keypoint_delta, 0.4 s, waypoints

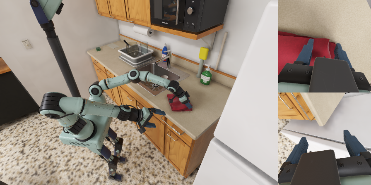R 49 636 526, 79 57 22, 55 -82 16, 94. L 311 778 776, 57 82 -1, -1 0 -100, 56. Camera 1706, -6 63 78, 100 10 0

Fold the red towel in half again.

R500500500 L501506500501500500501500500
